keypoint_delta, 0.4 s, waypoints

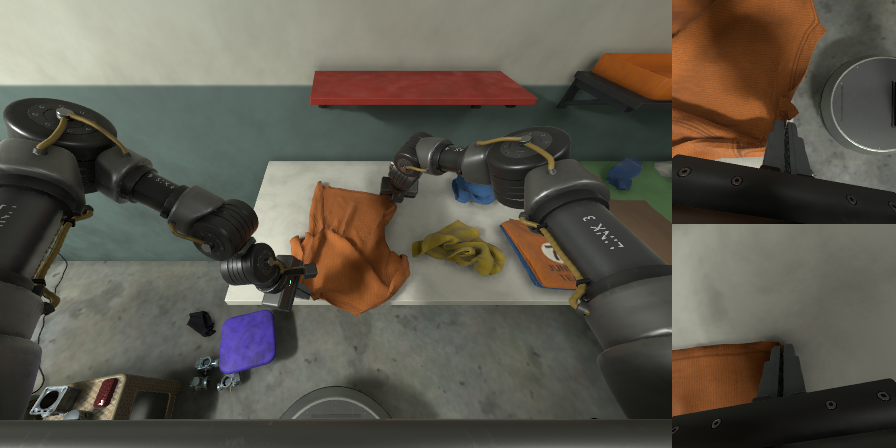R 204 575 630, 7 88 47, 99 0 -14, 2. L -77 562 263, 38 91 16, -19 24 -95, 3. Base. Head 0 49. Camera 1395, 0 75 66, 100 0 0

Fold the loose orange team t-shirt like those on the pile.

R512493538501496506492496508 L500500500501499504499501496 B500500500
